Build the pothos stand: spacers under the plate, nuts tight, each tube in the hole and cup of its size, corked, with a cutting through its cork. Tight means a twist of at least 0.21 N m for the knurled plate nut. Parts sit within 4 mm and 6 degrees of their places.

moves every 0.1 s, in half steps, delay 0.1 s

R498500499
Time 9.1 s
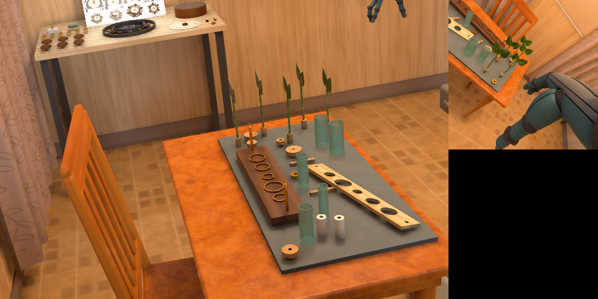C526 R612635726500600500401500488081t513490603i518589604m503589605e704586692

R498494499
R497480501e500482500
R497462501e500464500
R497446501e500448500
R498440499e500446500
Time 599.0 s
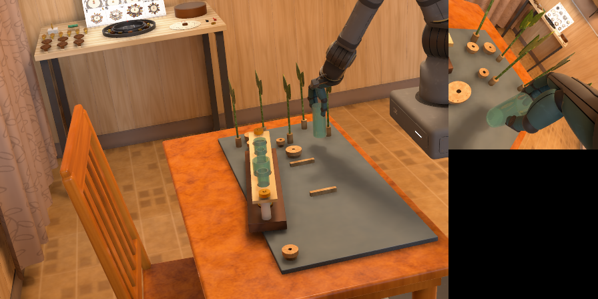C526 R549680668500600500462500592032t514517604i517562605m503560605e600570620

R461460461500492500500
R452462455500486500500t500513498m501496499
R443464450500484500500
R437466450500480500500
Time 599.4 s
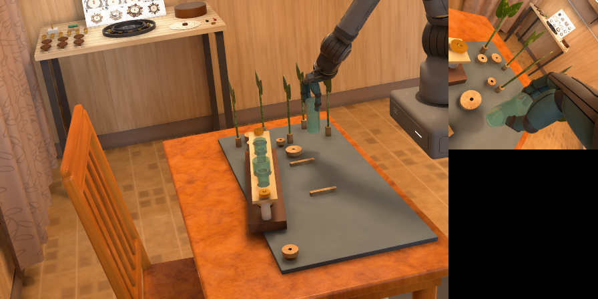C526 R543673662500600500457500590032t514517605i517562605m503560605e605567625

R433468451498480500500
R433470451498478500500
R433474451498476500500e485508487
R428480456500472500500e478512484
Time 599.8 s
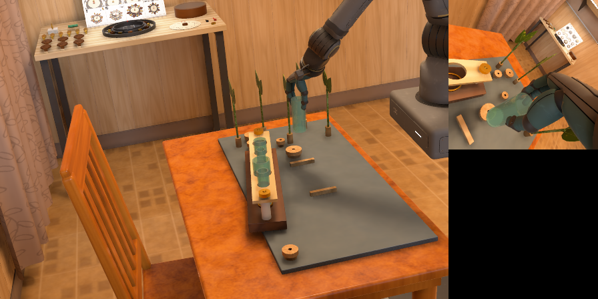C526 R532668653500600500447500585032t514516605i517562605m504560606e604567625

R423486461500470500500
R414490471500466500500
R414494479498466502500
R421500485498466502500
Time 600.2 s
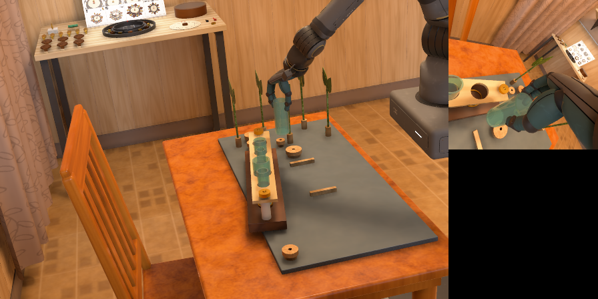C526 R519665646500600500433500574032t514516605i517562605m504560606e600569623

R432506489498470502500t499513497
R449510492498478502500
R466510493498484502500
R481508496
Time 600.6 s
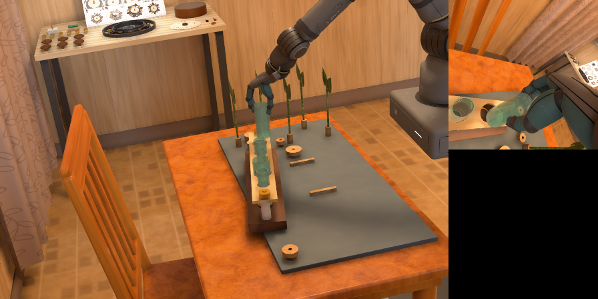C526 R506665643500600499421500561032t513517605i517562605m504561606e593573624

R492506500500496500500
hold
R500502502
hold
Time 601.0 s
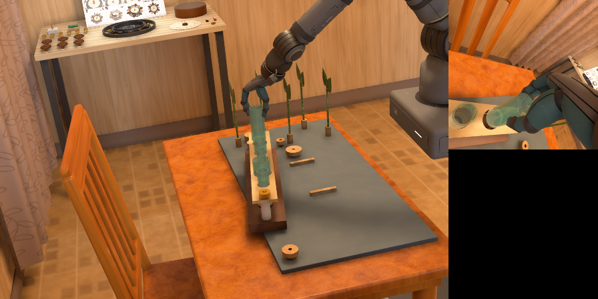C526 R504667643499600499418500558032t512517605i517562605m504561606e591574625

hold
R500500500
R500502500t502513498
R500504498502500500500
R501504496504500499500
R501504496
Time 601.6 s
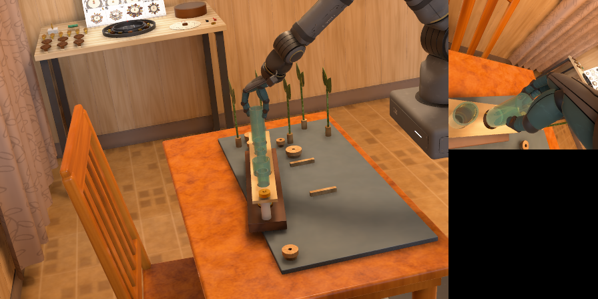C526 R504667642499600500418500558032t513517605i517562605m504561606e590574625

R499504496504500499500
hold
hold
hold
